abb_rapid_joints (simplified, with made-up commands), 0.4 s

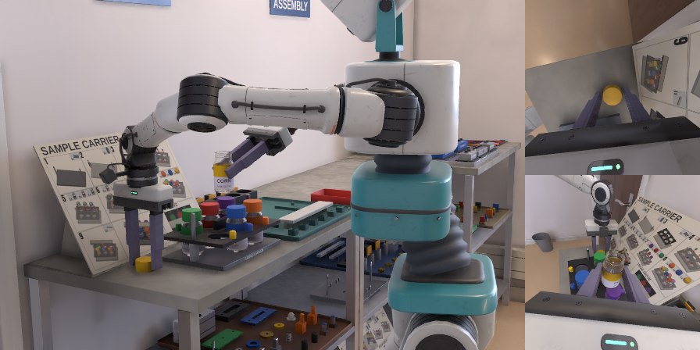R joints 94 69 -102 137 50 -29 41, 454 -87 180, 57 66 -50, 76 -65 0, 46. L joints 96 18 -115 68 105 -72 117, 562 130 19, 0 0 -100, 95 -32 0, 53. Torso joints 357. Base. Camera -61 1422 446, 27 -95 -17, -96 -27 -2
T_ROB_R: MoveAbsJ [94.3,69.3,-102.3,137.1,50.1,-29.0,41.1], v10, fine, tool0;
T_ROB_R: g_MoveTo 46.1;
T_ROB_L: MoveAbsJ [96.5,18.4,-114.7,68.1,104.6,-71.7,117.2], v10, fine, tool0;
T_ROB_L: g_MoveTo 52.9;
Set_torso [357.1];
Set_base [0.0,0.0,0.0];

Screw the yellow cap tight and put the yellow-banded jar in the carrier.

T_ROB_R: g_MoveTo 36.2;
T_ROB_L: MoveAbsJ [96.5,18.5,-114.7,68.4,104.5,-71.7,117.4], v10, fine, tool0;
T_ROB_L: g_MoveTo 2.7;
